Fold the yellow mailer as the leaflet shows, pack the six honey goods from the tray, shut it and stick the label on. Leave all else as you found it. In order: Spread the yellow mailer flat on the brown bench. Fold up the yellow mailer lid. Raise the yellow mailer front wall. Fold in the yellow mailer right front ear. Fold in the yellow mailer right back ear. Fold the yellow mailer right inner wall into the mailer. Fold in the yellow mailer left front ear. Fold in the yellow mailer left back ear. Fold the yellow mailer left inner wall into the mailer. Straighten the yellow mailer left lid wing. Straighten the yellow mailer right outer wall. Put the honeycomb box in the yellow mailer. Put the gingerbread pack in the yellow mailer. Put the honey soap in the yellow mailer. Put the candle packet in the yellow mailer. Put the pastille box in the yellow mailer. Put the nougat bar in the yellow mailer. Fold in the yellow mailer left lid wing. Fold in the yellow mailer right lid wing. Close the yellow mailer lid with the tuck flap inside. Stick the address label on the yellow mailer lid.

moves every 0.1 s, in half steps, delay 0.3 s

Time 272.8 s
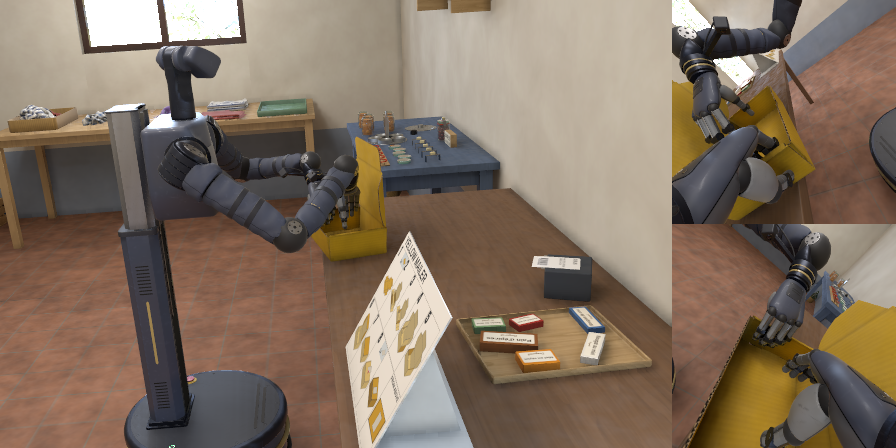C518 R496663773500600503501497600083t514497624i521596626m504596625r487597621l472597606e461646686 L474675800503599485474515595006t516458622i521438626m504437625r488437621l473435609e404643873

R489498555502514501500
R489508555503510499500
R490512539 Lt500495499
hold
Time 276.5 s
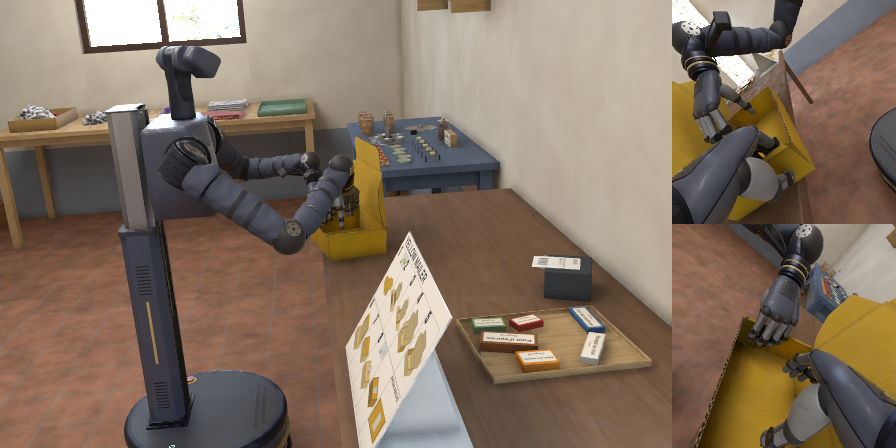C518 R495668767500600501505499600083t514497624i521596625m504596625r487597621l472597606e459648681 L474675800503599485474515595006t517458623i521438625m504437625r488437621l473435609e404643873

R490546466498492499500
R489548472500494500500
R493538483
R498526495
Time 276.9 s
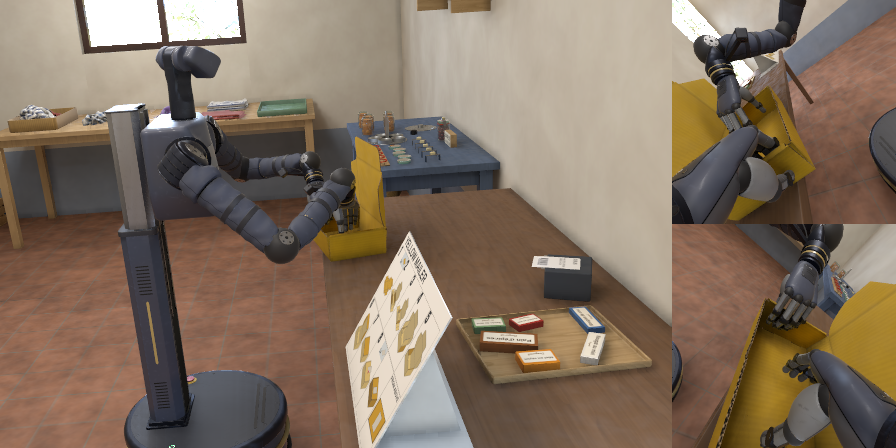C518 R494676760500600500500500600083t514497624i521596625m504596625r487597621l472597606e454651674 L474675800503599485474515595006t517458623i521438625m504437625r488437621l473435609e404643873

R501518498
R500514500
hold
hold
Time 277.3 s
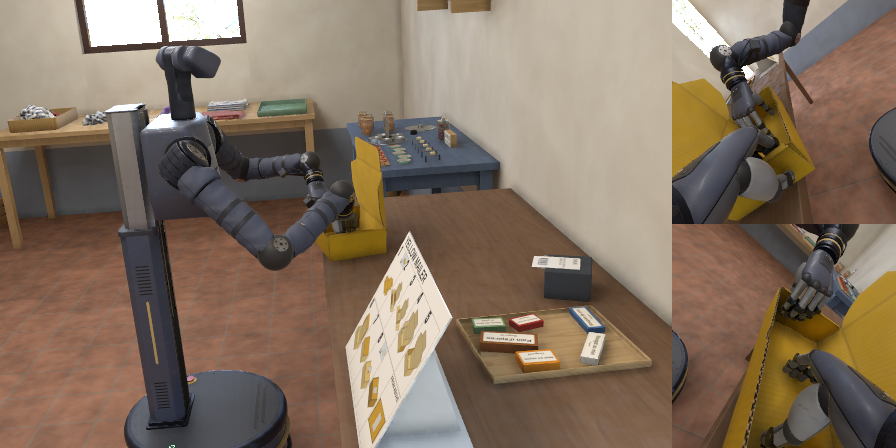C518 R493681758500600501499499600083t514497624i521596625m504595625r487597621l472597606e451653671 L474675800503599485474515595006t517458623i521438625m504437626r488437621l473435609e404643873

Rt501501500m499501501 L500496500t500495498i499504499
L500484500t500498500i500501500m500501500
Rm499502501 L500450500t500501500i500499500m500499500r500499500l500499500
L501420503t500502500i500498500m500498500r500498500l500497500
L501418507496496503500t500503500i500497500m500496500r500496500l500496500
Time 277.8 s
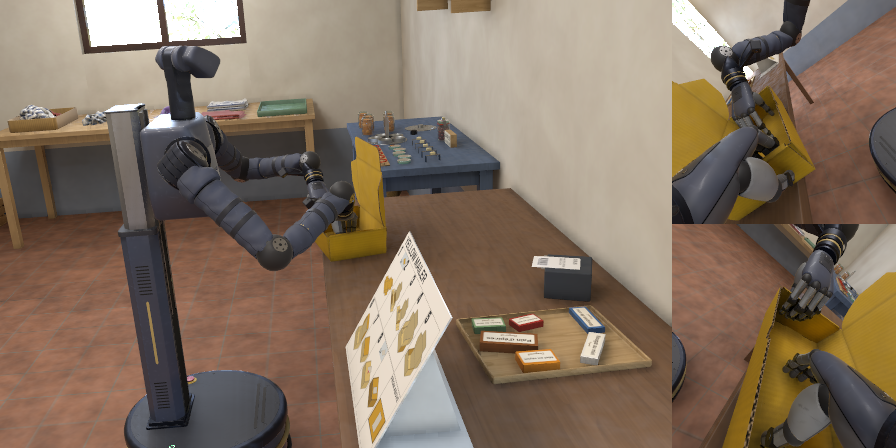C518 R493681758501600501499499600083t514497624i521596625m504595625r487597621l472597606e451653671 L474675800503599485474515595006t516458623i521437626m504437626r487437621l473435609e404643873

Rm499502501 L504430511490492506500t500504500i500496500m500495500r500495500l500495500
Rm499502501 L506444514483486512500t500516501i500489500m500489500r500488500l500489500
L509452522480480515500t499523501i500484500m500484500r500484500l500486500
Rt502502500m499503501 L513460528477478515500t499521501i500489500m500489500r500489500l500491500
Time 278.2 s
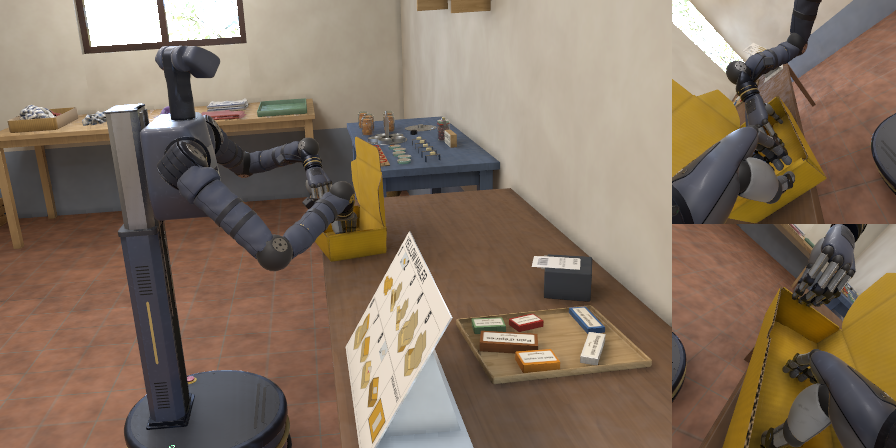C518 R493681758501600501499499600083t514497624i521596625m504595625r487597621l472597606e451653671 L474659800503599483472517595012t516461623i521435626m504434626r487434621l473432609e407638875

L515464534478478514500l500495500
L517466539478478514500
L517468542477478515500t500502500
Rt502502501 L518472540477478515500
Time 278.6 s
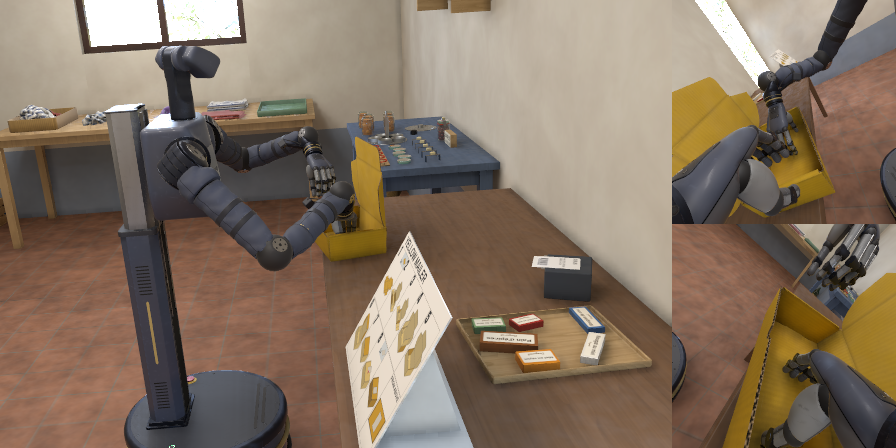C518 R493681758501600501499499600083t515497624i521596625m504595625r487597621l472597606e451653671 L476649805497595468457527586048t515483625i521420626m504419626r487419622l473419609e403635878

L518474540479478516500
Rm499503501 L519474538480480515500
L518476536478480514500
Rm499504501 L517476528477478515500
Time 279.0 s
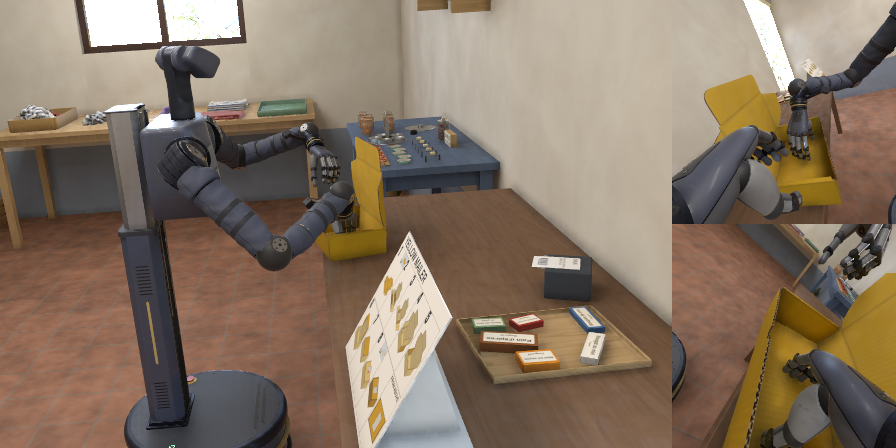C518 R493681757501600501499499600083t515497624i521596625m504595625r487597621l472597606e451653671 L479642813493587452440535572051t515486625i521420626m504419626r487419622l473417609e399632880

L516476521479478516500
L517474515480478515500
L517472511478478514500e487490505
L516472503477478515500
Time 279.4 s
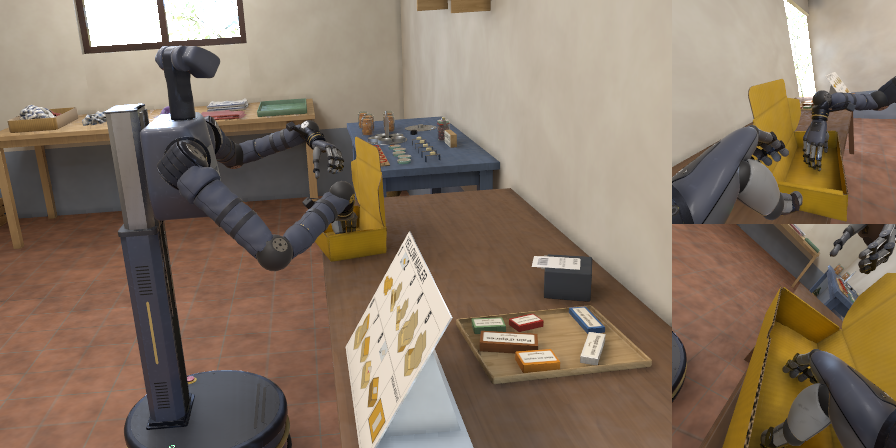C518 R493681757501600501499499600083t515498625i521596625m504595625r487597621l472597606e451653671 L482635819493577437426538555052t515486625i521420626m504419626r487419622l473417609e396632881

L518472500477478515500
L519474498478478514500
Rm499504501 L521474497478478514500
Rt502501500 L525474494478480514500
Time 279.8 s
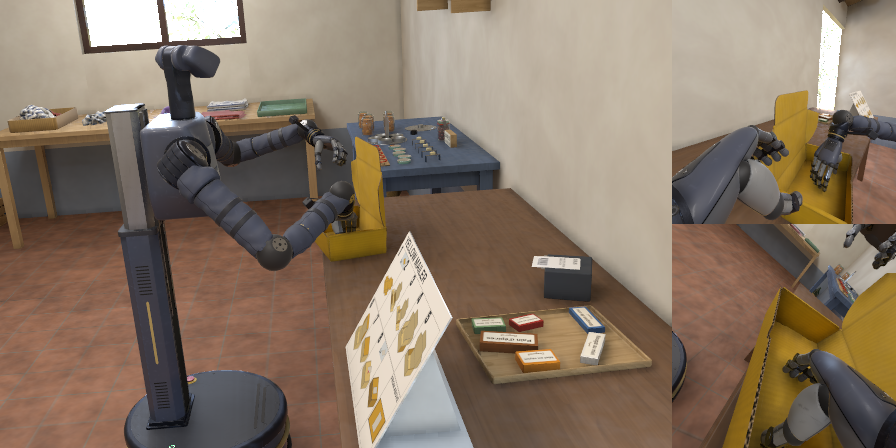C518 R493681757501600501499499600083t515498625i521596625m504596625r487597621l472597606e451653671 L486629820496565424414537536052t515486625i521420626m504419626r487419622l473417609e393630881

L528474493478478514500
Rm499505501 L529474494477478515500
L530474492477478515500
L533472492478478514500
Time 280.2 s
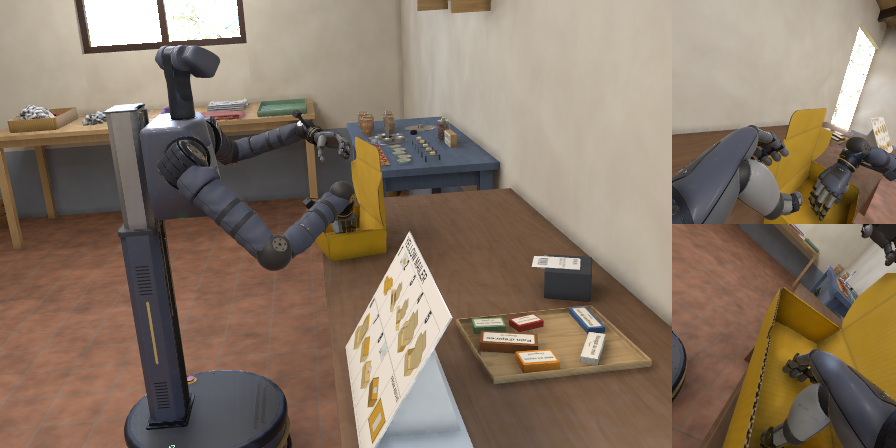C518 R493681757501600501499499600083t515498624i521596625m504596625r487597621l472597606e451653671 L490622819503551414407532516052t515486625i521420626m504419626r487419622l473417609e393628882

L534474490480478515500
L536476486479478516500
L536476484477478515500
L537476483478478514500
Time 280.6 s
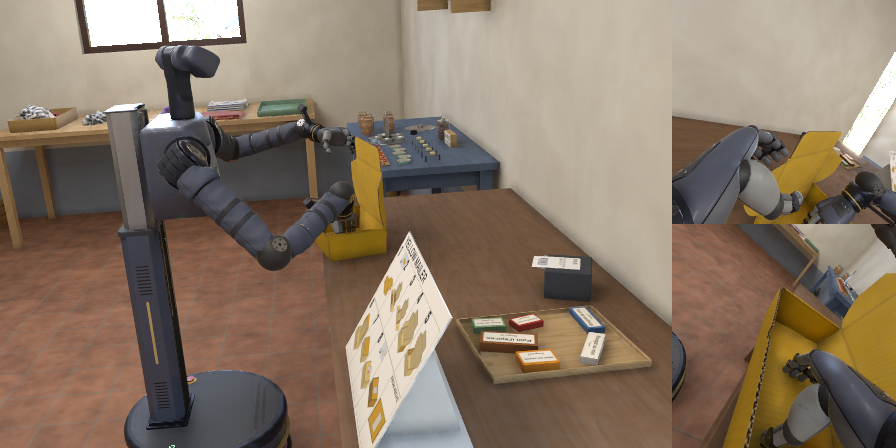C518 R493681757501600501499499600083t515498624i521596625m504596625r487597621l472597606e451653671 L497615817513537408403522495052t515486625i521420626m504419626r487419622l473417609e395624884

L533478483479478512500
L520486490487486509500
hold
R500514500 L504500502
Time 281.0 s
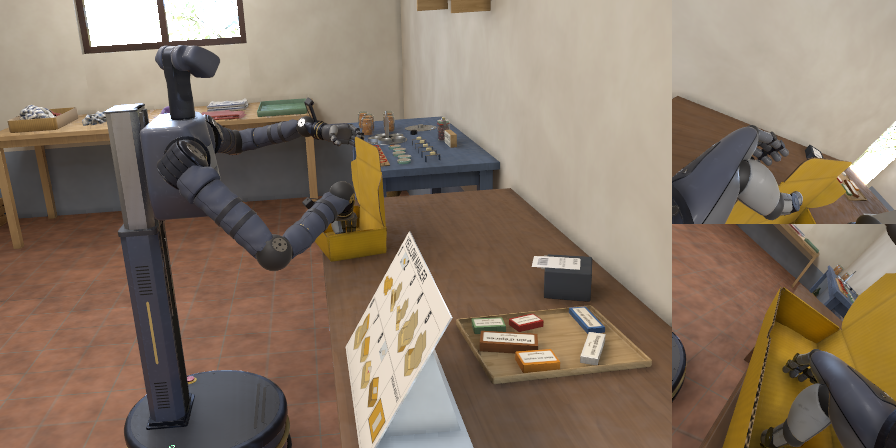C518 R493681757501600501499499600083t515498624i521596625m504596625r487597621l472597606e451653671 L505610813524524406403509477052t515486625i521420626m504419626r487419622l473417609e399618885

hold
L503502499
Rt502500500 L506506487
L510508474e520506496
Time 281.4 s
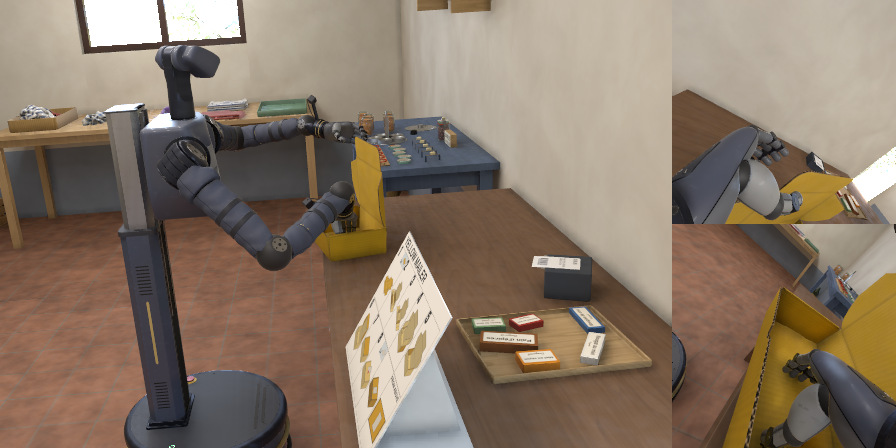C518 R493681757501600501499499600083t515498624i521596625m504596625r487597621l472597606e451653671 L507608812528521406404505473052t515486625i521420626m504419626r487419622l473417609e400617885

L514508467499498502500
L514508467
L513510469499500502500
L512508470499500502500
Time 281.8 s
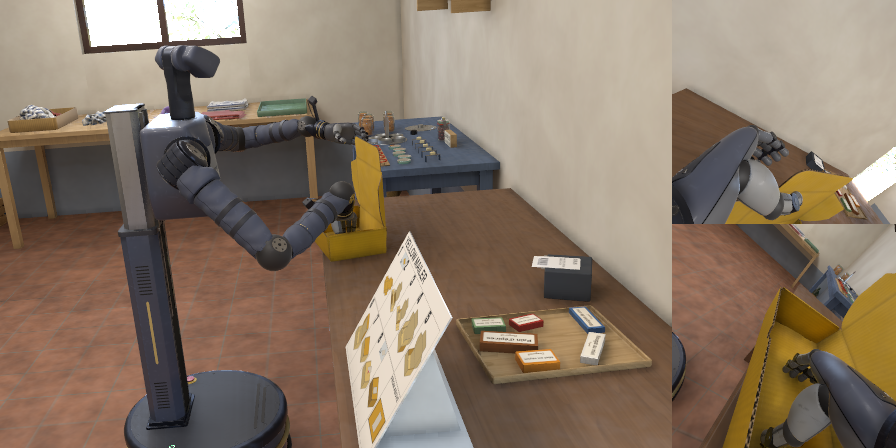C518 R493681757501600502499499600083t515498624i521596625m504596625r487597621l472597606e451654671 L508609807528521406404505472052t515486625i521420626m504419626r487419622l473417609e403618884

L509506482
Rm498506500
hold
L502502501
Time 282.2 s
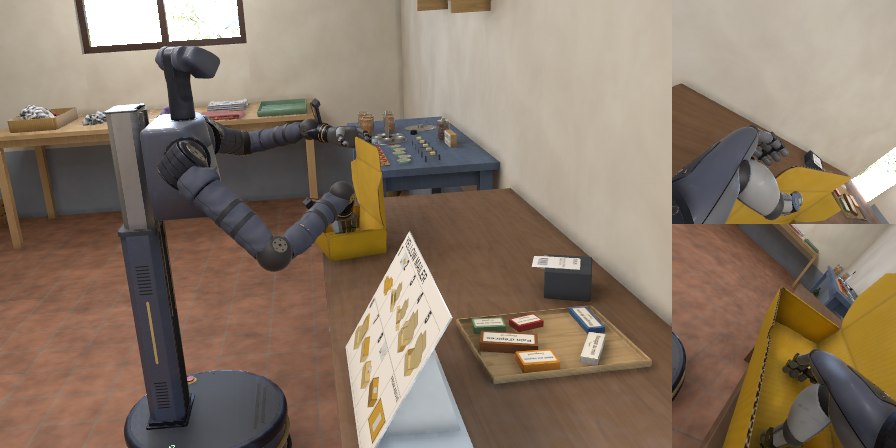C518 R493681757501600502499498600083t515498624i521596625m504596625r487597621l472597606e451654671 L510610801528521406404504472052t515486625i521420626m504419626r487419622l473417609e408623882

Rt501500501m499505501 Lt500496500i500505500m500505500r500504500l500504500
Lt500495500m500506500r500505500l500505500
Lt500495500i500506500m500506500r500505500l500505500
Lt500495500i500506500m500506500r500505500l500505500
Lt500496500i500507500m500506500r500505500l500505500
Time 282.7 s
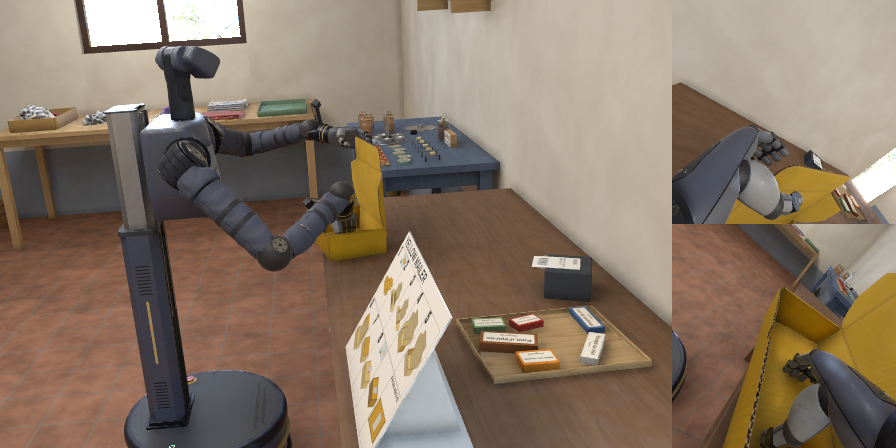C518 R493681757501600501499499600083t515498625i521596625m504596625r487597621l472597606e451654671 L510611801528521406404504472048t515485625i521422626m504422626r487421622l473419609e408623882

Lt500496500i500507500m500506500r500505500l500505500
Rt501499499 Lt500495500i500507500m500506500r500505500l500505500
Lt500495500i500507500m500506500r500505500l500505500
Lt500495500i500507500m500506500r500505500l500505500
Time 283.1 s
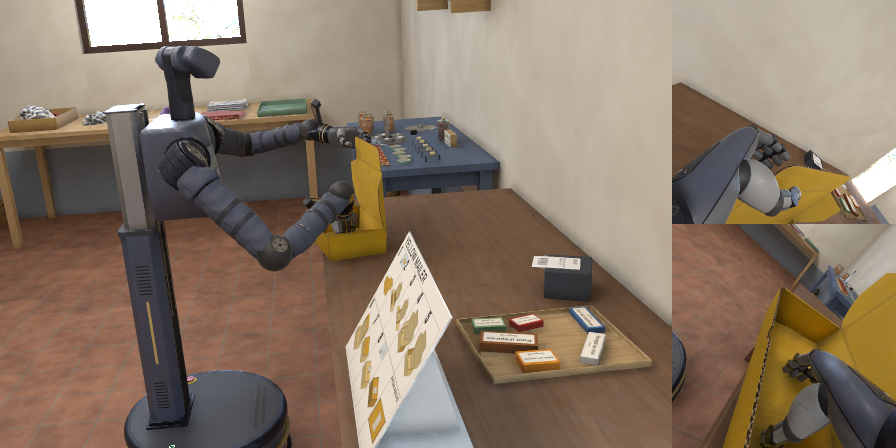C518 R493681757501600501499499600083t515498625i521596625m504596625r487597621l472597606e451654671 L510611801528521406404504472034t515479625i521430626m504429626r487427622l473426609e408623882

Lt500495500i500507500m500506500r500505500l500505500
Rm500505500 Lt500495500i500507500m500506500r500505500l500505500
Lt500495499i500507499m500506499r500505500l500505500
Lt500495499i500507499m500506499r500505500l500505500
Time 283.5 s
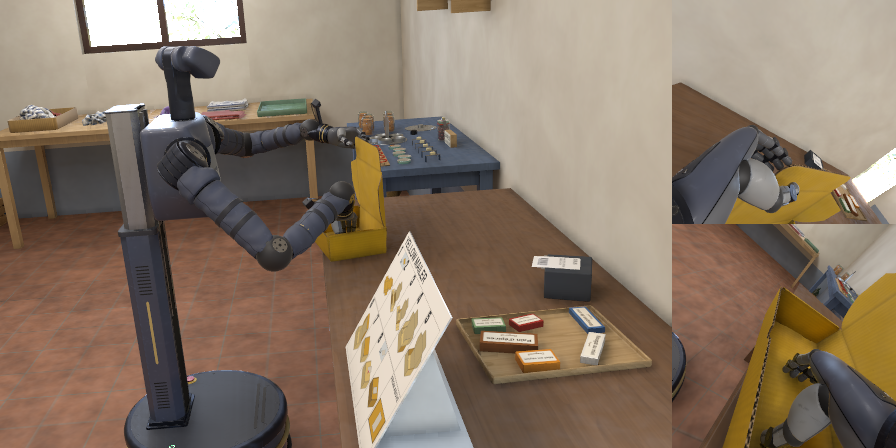C518 R493681757501600501499499600083t515498624i521596625m504596625r487597621l472597606e451654671 L510611801528521406404504472021t515474625i521439626m504437626r487433622l473432609e408623882

Lt500495500i500506500m500506500r500505500l500505500
Lm500505500r500505500l500505500
Rm499504501 Lt500497500m500505500r500505500l500505500
Rt500499500 Lt500495500r500505500l500505500
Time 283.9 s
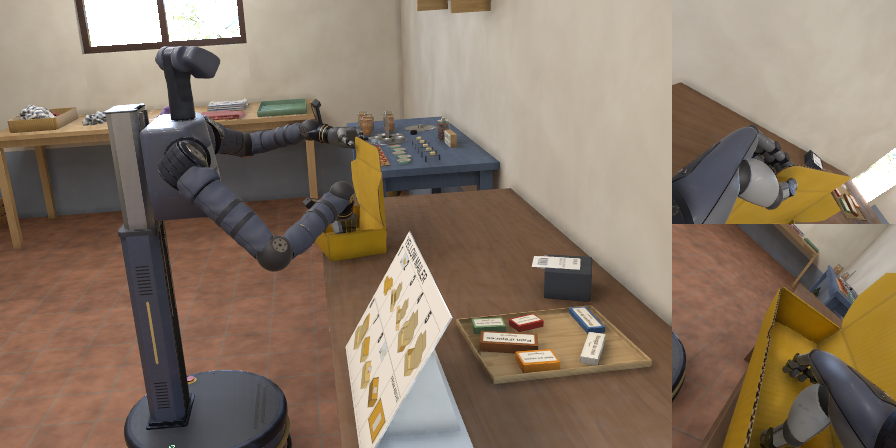C518 R493681757501600501499499600083t515498624i521596625m504597625r487597621l472597606e451654671 L510611801528521406404504472007t515468624i521447625m504444625r487439622l473438609e408623882

Lt500498500m500501500r500506500l500506500
Lt501484494i499510496m500504497r500508500l500508500
Rm500504501 Lt503470486i498518492m501508495
Lt505460477i497524487m501511493r501507497
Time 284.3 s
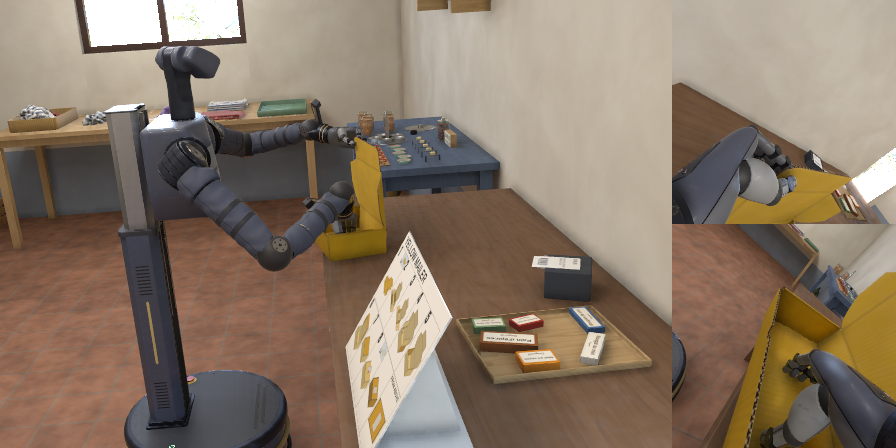C518 R493681757501600501499499600083t515498624i521596625m504596625r487597621l472597606e451654671 L510611801528521406404504472001t515465625i521449626m504449626r487446622l473444609e408623882

Lr502508496l501502499
Li497525487m500512494l501502499
L504502502m500511494
Lr501506497
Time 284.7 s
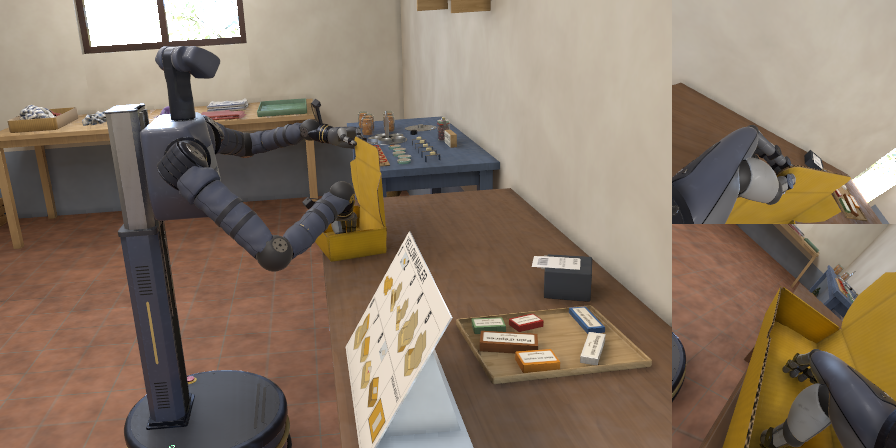C518 R493681757501600501499499600083t515498624i521596625m504596625r487597621l472597606e451654671 L510611801528521406404504472000t516462624i521450625m505450624r487450622l472451610e408623882

hold
hold
Rt499500500 L498502499503500490500
L492502498506500478500
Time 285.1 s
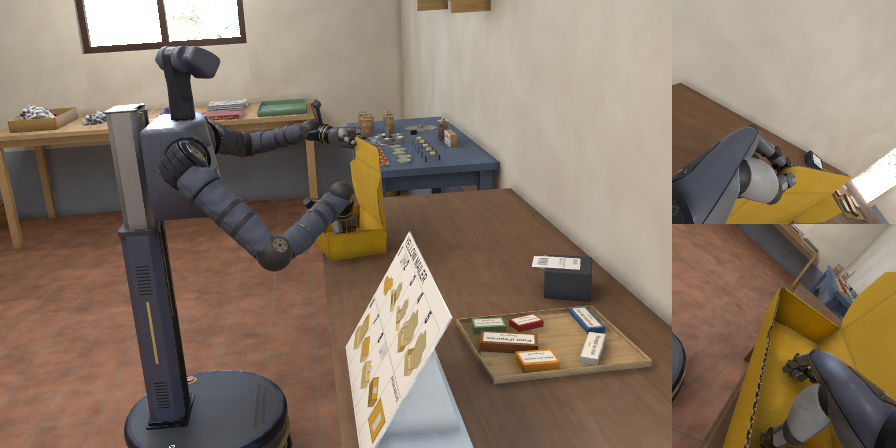C518 R493681757501600501499499600083t515497624i521596625m504596625r487597621l472597606e451654671 L511611801528521406404504472000t516462624i521451625m506450625r488451622l473452609e409623881

L490504497508500475500
L490504497508500475500
L490506497508500475500
L490506497509500473500
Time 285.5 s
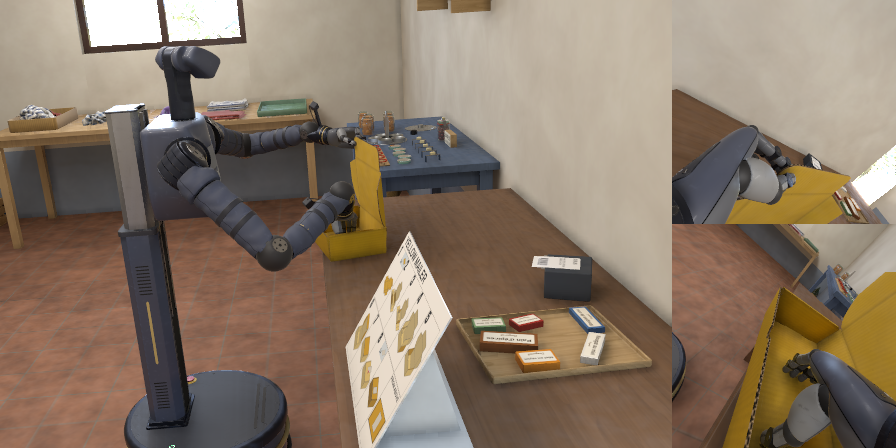C518 R493681757501600501499499600083t515498624i521596625m504596625r487597621l472597606e451654671 L509611801531521407405517472000t516462624i521450626m506451624r488452621l473452609e406624882

Rm500503501 L490508497509500473500
L493508497508500475500
L493510497508500475500i496527486m499509495r500501499
L493512497509500473500
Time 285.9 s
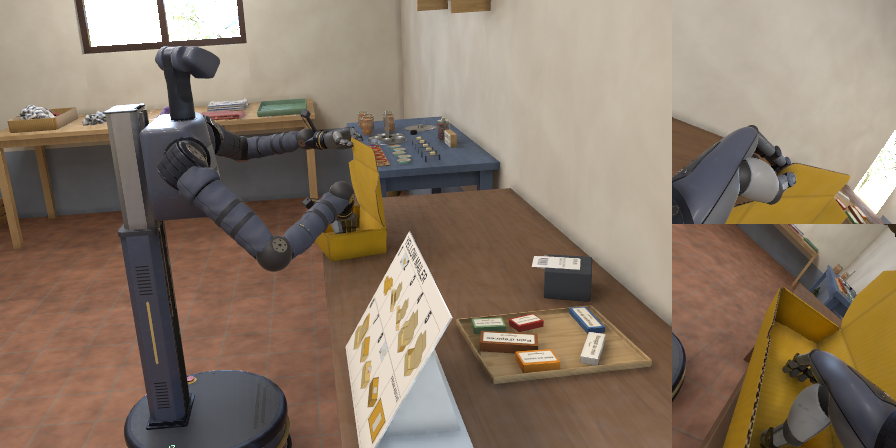C518 R493681757501600501499499600083t515498624i521596625m504596625r487597621l472597606e451654671 L507611800535520408410535474000t517462624i521449626m506451624r488454620l473453609e403628881

L493514497509500473500
L493516497509500473500t501463479i496528485m501506497r500501500
L493518497508500475500
L495520497510500476500
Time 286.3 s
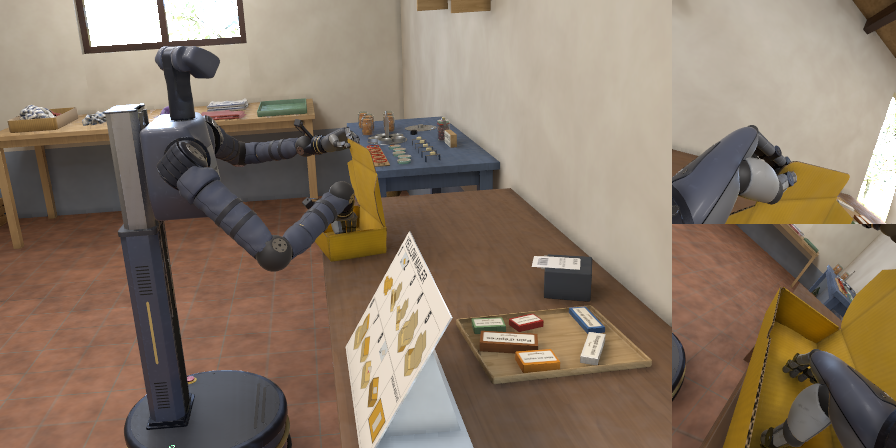C518 R493681757501600501499499600083t515498624i521596625m504596625r487597621l472597606e451654671 L504611800538517409419554476000t519461623i522449626m504453624r488455619l473453609e401632880

L496522498510500476500
L499524497510500476500t499465480i496531484r500501500
L499528497510500476500
L499530497510500474500t497466481i496532483
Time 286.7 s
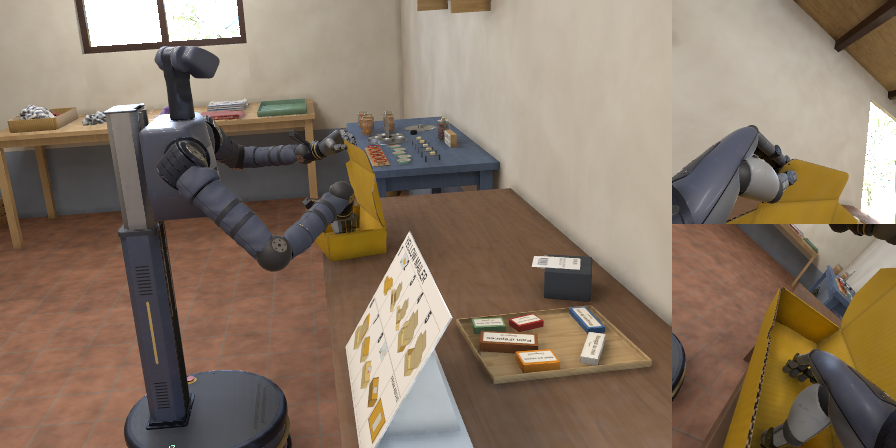C518 R493681757501600501499499600083t515498624i521596625m504596625r487597621l472597606e451654671 L501612799541515410431570480000t520460623i522447627m505453624r488456619l473453609e400634879

R502514501496498503500m500502500 L501532498510498476500
Rt501500500 L503534499509498478500t500466479i497529486m500508495r501501500
Rm501502500 L506530501506498487500
hold
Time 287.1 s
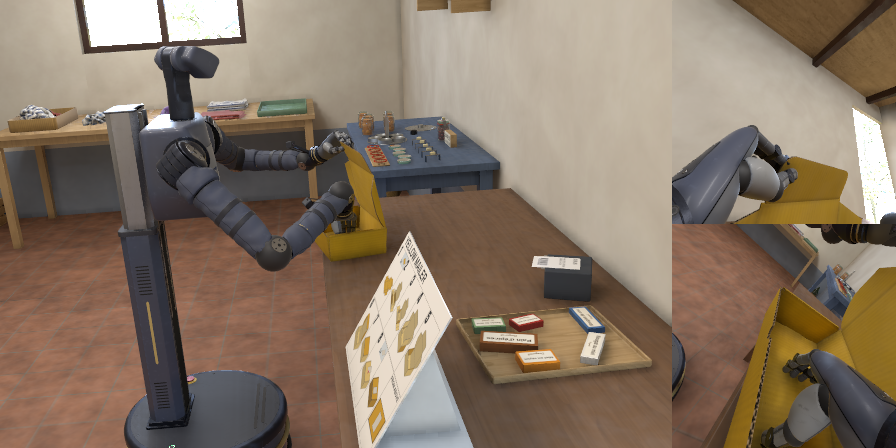C518 R492681757501600501499499600083t514498624i521596625m503597625r487597621l472597606e451654671 L499614798543511411447583485000t522457623i522445627m505453624r488457619l473453609e400636878

L510520503502500501500t495471482i497532485
hold
Rm501501501 L512518503501498503500
Lt493472482i497532484m502505497
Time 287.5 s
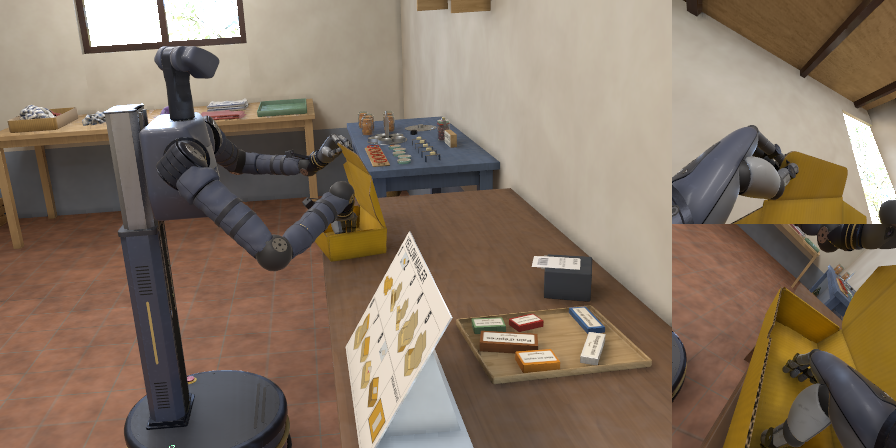C518 R493681757501600501499499600083t515498624i521596625m503597625r487597621l472597606e451654671 L498616798545509411455588487000t527453621i521444627m503455623r489458619l473453609e401637877

Rm502501501
Li497529486m499494502r499492501l499493500
Lt492472483m497490502r500492501
Li497530486m497491500r500492500l497489502
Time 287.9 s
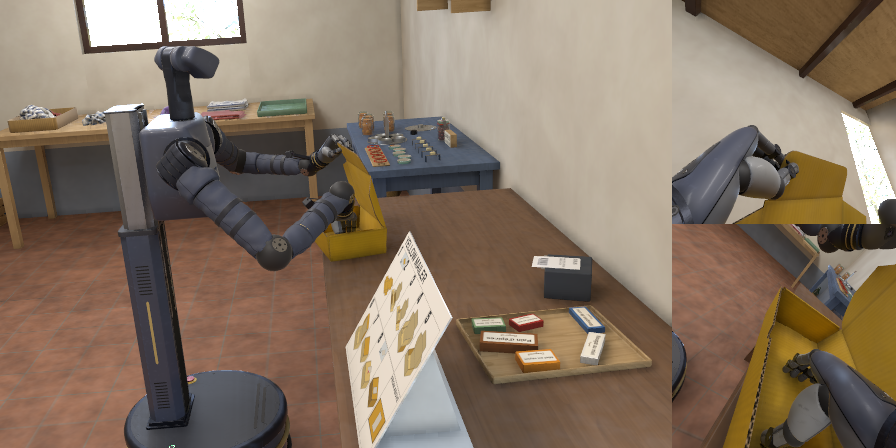C518 R493681757501600501499499600083t515498624i521596625m504597625r487597621l472597606e451654671 L498616798544509411455589487000t527453621i521444627m504455623r489458619l473453609e401637877

Lt492474484m496490501r500492500l497485503
Li497532485m496488502r500491500l498485502
Rt499500501m501501502 Lm496486503r500490501l500487500
Lm497486502r500488502l501488499
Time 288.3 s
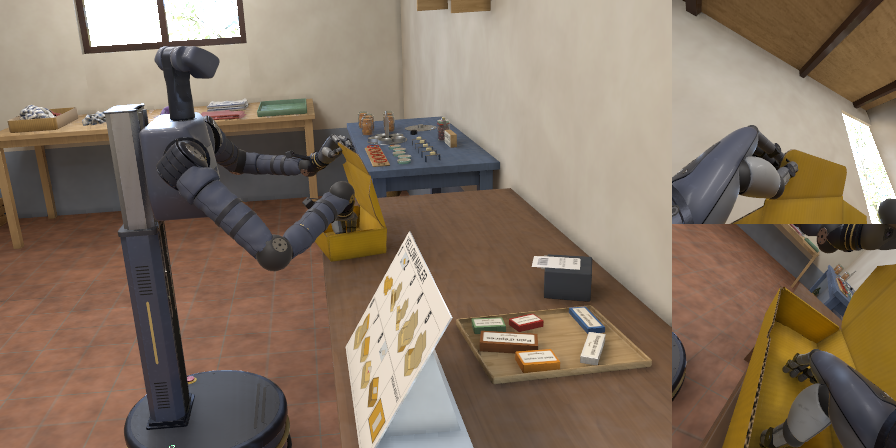C518 R493681757501600501499499600083t516498624i521596625m504596625r487597621l472597606e451654671 L498616798544509411455588487000t527452620i521442628m502445624r489450620l471443610e401637877

Lm498490501r500488502l502488498
hold
hold
Rt499500499m501501500
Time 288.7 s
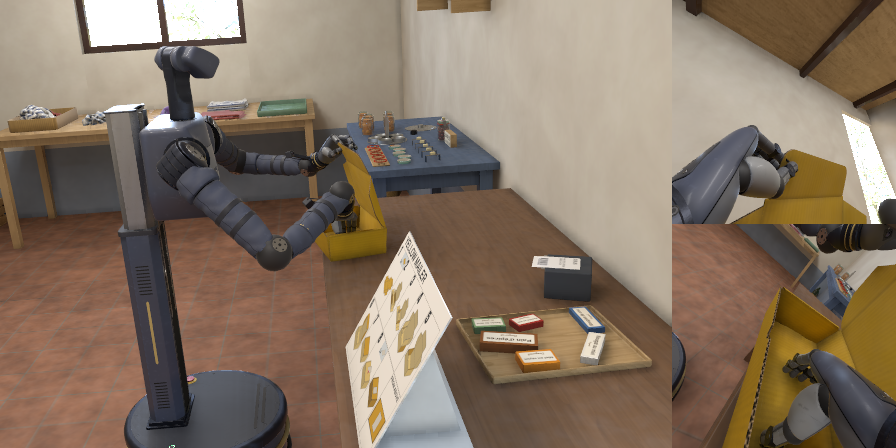C518 R493681758501600501499499600083t515498625i521596625m504596626r487597621l472597606e451654671 L498616798544509411455588487001t527451620i521442628m498428627r488438621l471425611e401637877

hold
hold
L522520506503498493500t495480489i498525490m500501500r500493500l500499500
L533522509506498483500t497493497i500509498r500497500
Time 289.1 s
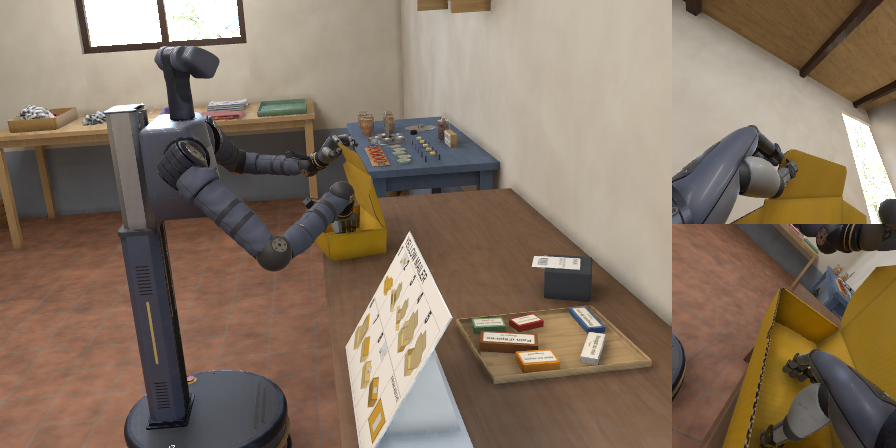C518 R493681758501600502499498600083t515497625i521596625m504596626r487597621l472597606e451654671 L498616798544509411455588487003t527451620i521442628m497424627r488433621l472419609e401637877

L539524510508498479500t499501500i500499500m500499500r500499500
L539522510509498478500t497504501i499499500m499499500r500499500l500498500
L538512509507498477500t496506502i499499500m499497500r500497500l500497500
R499512497 L532504507507500477500t496506501i499499499m499496499r500496500l500497500
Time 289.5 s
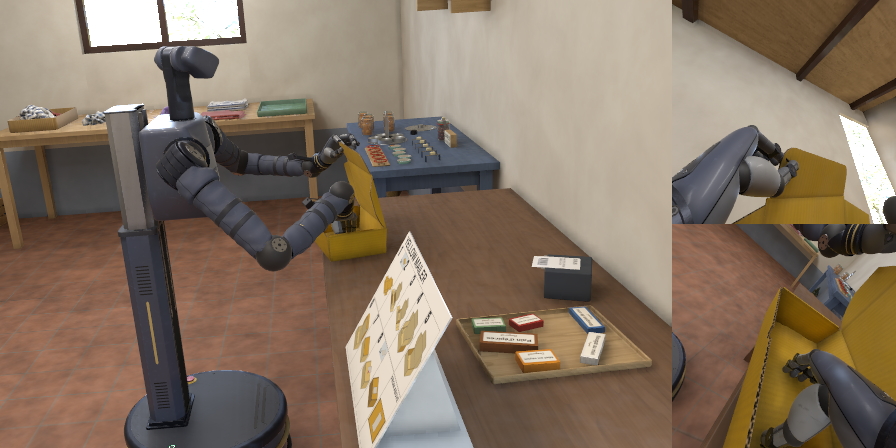C518 R493681757501600501499499600084t515497624i521596625m504596625r487597621l472597606e451654671 L501617798545508411463592489003t531449619i522440628m498423627r487431621l472418609e405638875

L521504503507500477500t490522504i499486497m502491499r500489500l500490498
Rt499501500 L509504500508498475500t487532504i500483495m502493498r501488500l500490498
L501502498506498474500t485534503i501483495m505498499r501493500l500494499
Rt499502500m500501501 L496502498508500475500t484526499i501490496m504504499r501500500l501501501
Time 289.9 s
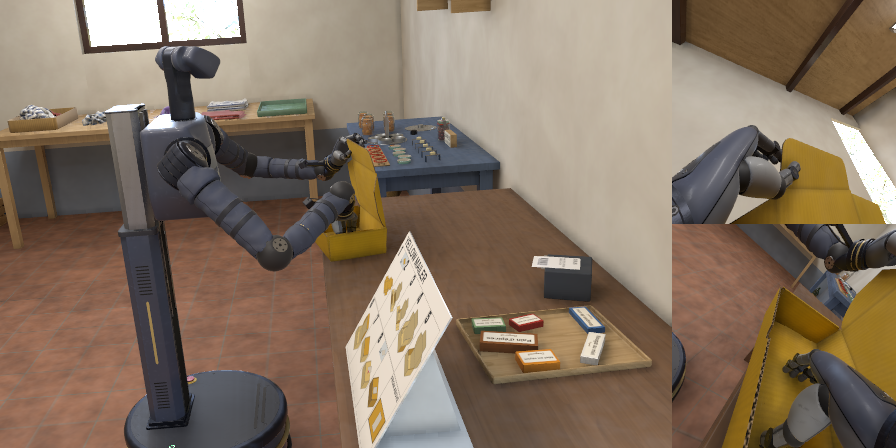C518 R493681758501600501499499600084t515497624i521596625m504596625r487597621l472597606e451654671 L508618800546505411479598495013t530455620i520436628m497419627r487428621l472415609e412640872

L496504498507500477500t488510500i501499500m504503500r500503500l501508502
L496506498507500477500t494497500i501504502m502506499r500504500l500511501
L498506499508498475500t496498501i501505503m501505500l500513501
L500508500508498475500t496497500m500505500l500504500
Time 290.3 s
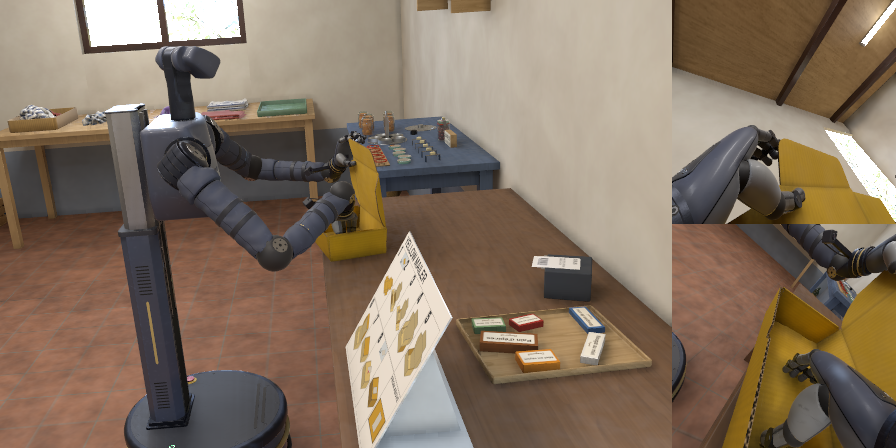C518 R493681757501600501499499600084t515498624i521596625m504597625r487597621l472597606e451654671 L507619800547500412500600500057t518490624i520418622m503416626r488421621l473409609e415642870

Rm501500501 L501508498509500473500t495496500m500505500l500504500
L501508498509500473500i501505500
L501510498508500475500t494495500i501500500
L501510498508498475500
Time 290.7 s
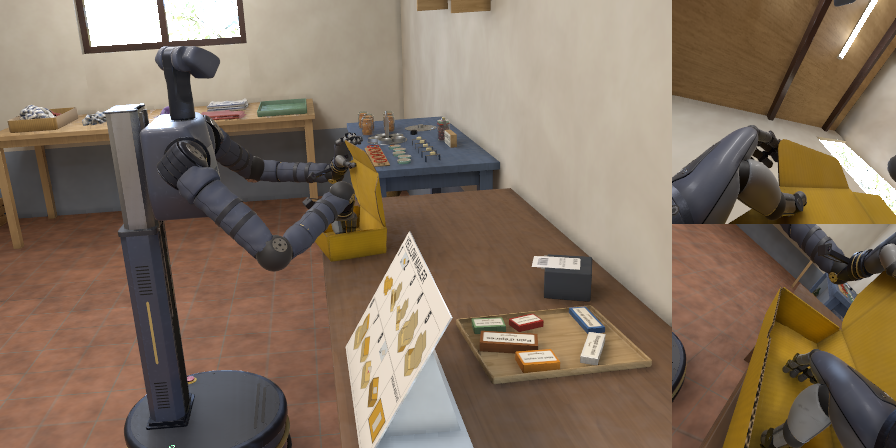C518 R493681757501600501499499600084t515498624i521596625m504597625r487597621l472597606e451654671 L506619800547497412515599504054t521488625i520417625m504421625r488424621l473420609e417643868

L501510498509498473500t494495500
L503508499507500472500t495486498i501510500m500504499
Rt499502501 L503508499507500472500t497471493i501519499m500509498
Rm501499501 L501508498508500475500t499460485i501526496m500512497r500503500l500502500
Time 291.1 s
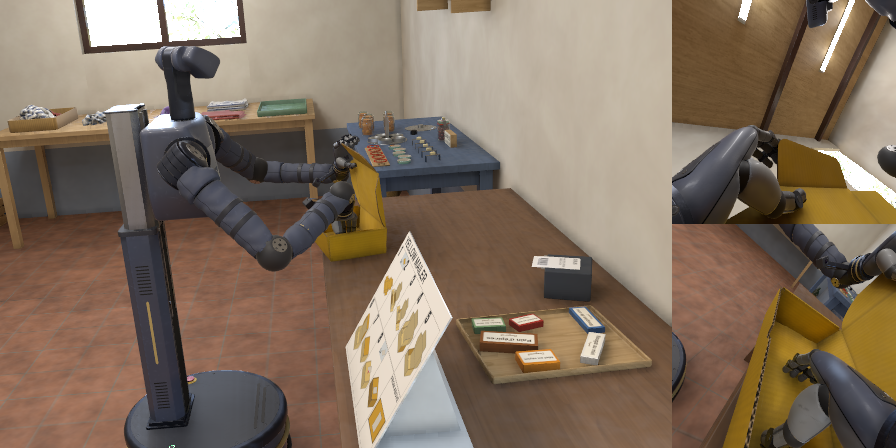C518 R493681757501600501499499600084t515498624i521596625m504597625r487597621l472597606e451654671 L505620799546494412532594510050t521485625i519414625m504424625r488424621l472422609e420644866

L503508499505500485500t499474490i501520497m500508498
Lt497492497i501515498m500501500r499500500l500499500
Lt495506503i501507499m500495501l500499500
Lt494513505i501503500m500493502r500498500
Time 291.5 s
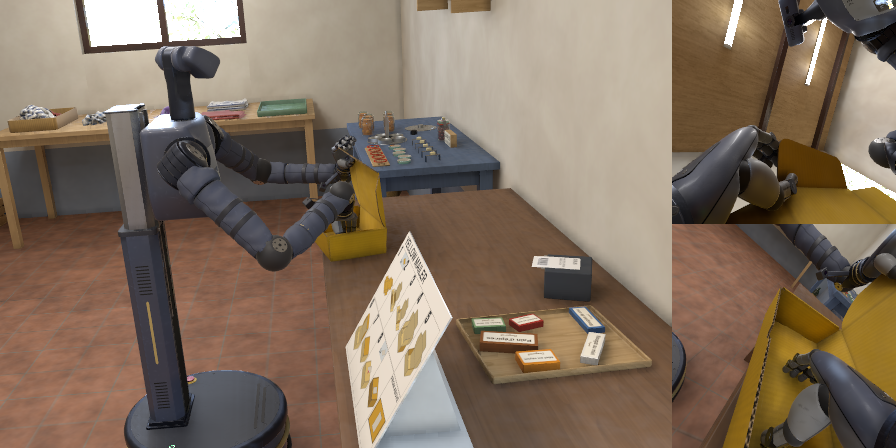C518 R493681757501600501499499600083t515498625i521596625m504596625r487597621l472597606e451654671 L504621799545490411548587514009t521456618i520429624m504434623r488425621l472423609e423644864

Lt494515505i501500501m500494502
Rt499501500 L503504499t495516504i501497501m500496501
L496512498t496512503m500497501
L493520497t496512502i501498500
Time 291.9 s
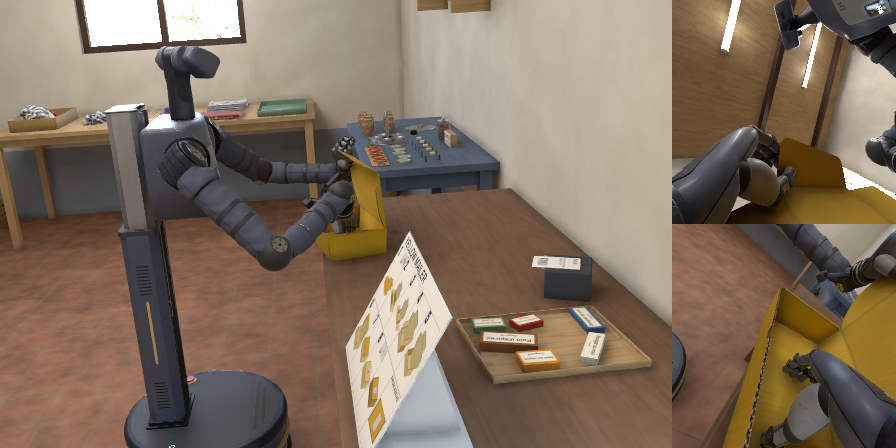C518 R493681757501600501499499600083t515498625i521596625m504596625r487597621l472597606e451654671 L505621799544490411549586514016t520462621i520431624m504430624r487424621l472422609e423644864

L493526497t496505501i501501500m500507500r500509500l500511500
L495528497i501502500m500509500r500513500l500512500
L496530498t497502501r500511500
L498530499
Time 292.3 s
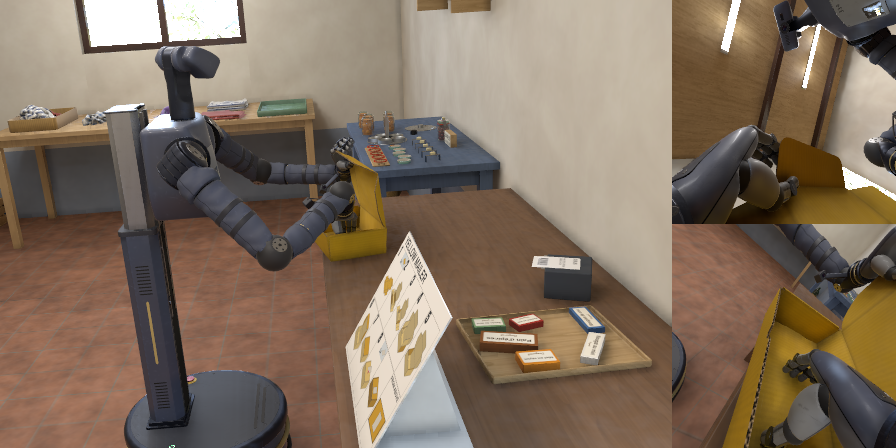C518 R493681757501600501499499600083t515498625i521596625m504596625r487597621l472597606e451654671 L503623799544489411549586514029t518471623i520426625m504427625r488424621l472423609e421645864

Rt499501499 L501532498i501506500
L505532498503500499500t500507500i501506500m500492500r500490500l500490500
L507534499504500497500t500508500i501506499m501490499r500489500l500488500
Rt500501500m501499501 L509534500502500496500i500508499m501492498r500490500
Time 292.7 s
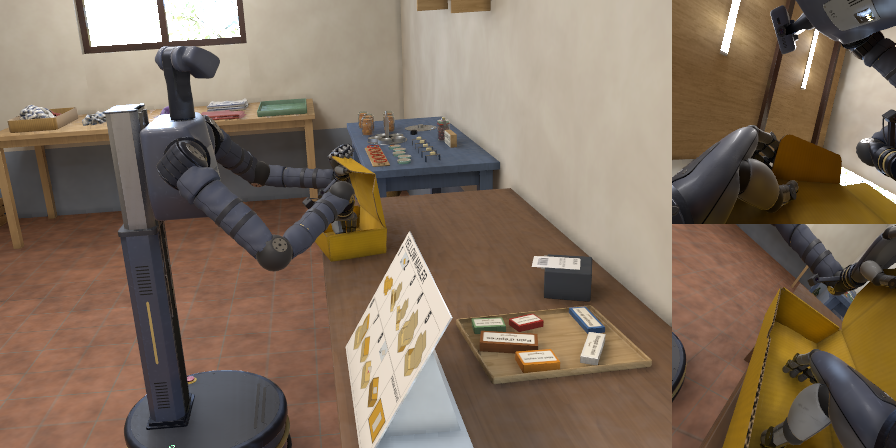C518 R493681757501600501499499600083t515498625i521596625m504596625r487597621l472597606e451654671 L501627798544489411549586514031t515473624i520421626m504433626r488437621l472434609e420647863

L511532501502500496500t499505500i500510499
L513530502504500495500i500511499r500498500
L511526501t498505500i500512499m501502500
Rt501500500m501498500 L510520498t497505500i500512499m501503500
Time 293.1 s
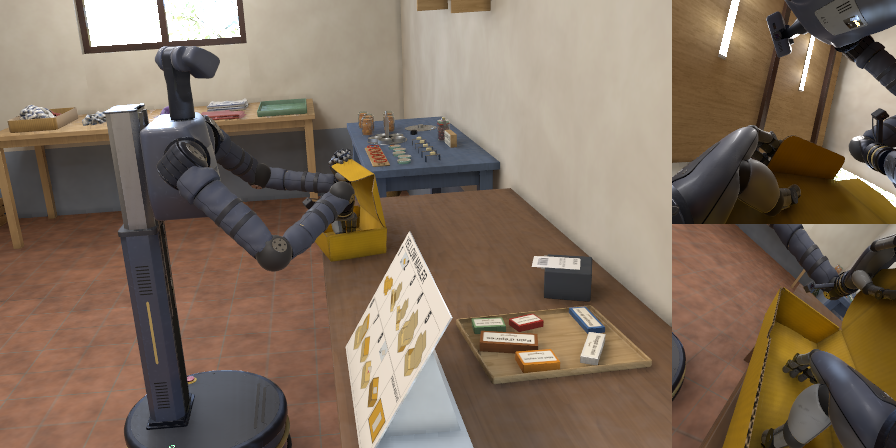C518 R493681757501600502499498600083t514498624i521596625m504596625r487597621l472597606e451654671 L502632799544488411552584514044t516479624i521419626m504421625r488425622l472423609e422648861

L508514497499500502500t497505500i501512498m500504500r500504500
Rt501500501 Lm500504500
Lm500504500r500505499
Lt500499500
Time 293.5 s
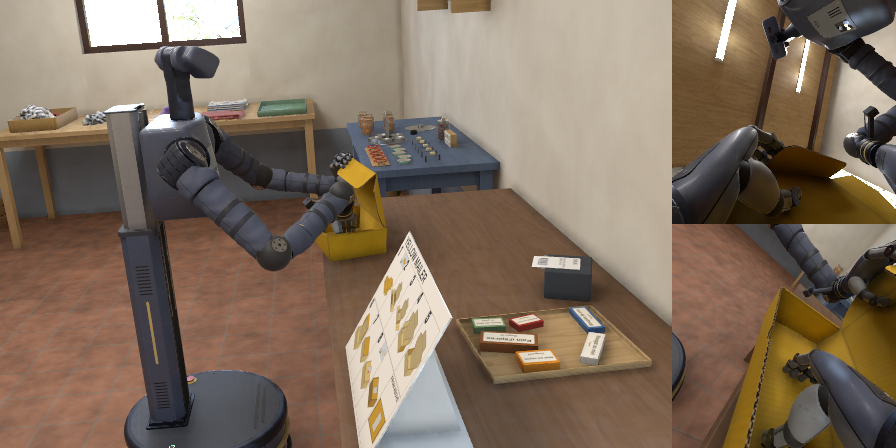C518 R493681758501600501499499600083t514498624i521596625m504596625r487597621l472597606e451654671 L503635799544489411554583516044t516482624i521424626m505421625r487421622l472422609e422649861

Lt500498500m500503500r501505499l501501500
Rt501500500m501499501 Lt501498500i499506499
L503504499499500506500t501498500i499505500m499502500
Rt502499500 L499496502495500520500i499504500
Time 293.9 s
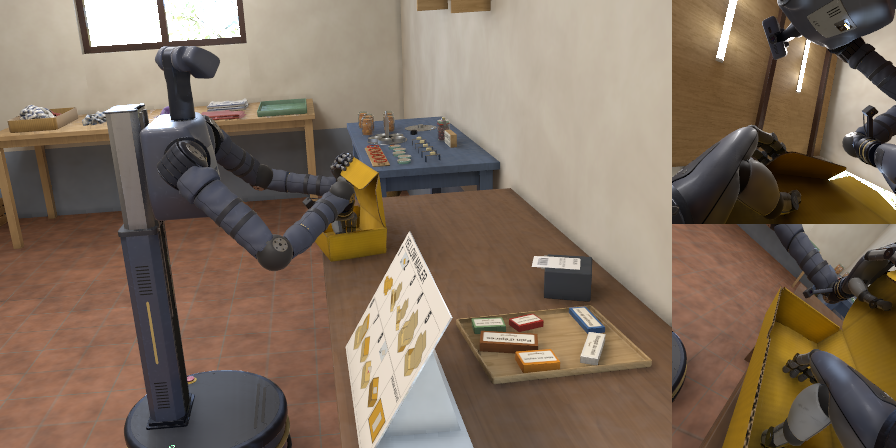C518 R493681758501600501499499600083t514498625i521596625m504596625r487597621l472597606e451653671 L503635799544488411554583516043t514484624i522427625m505424625r487423622l472422609e423649860

L496488505492500530500i500503500
L493484505491500533500i500502499
L489482508490500535500i500501500
L488478516490500535500m500499500
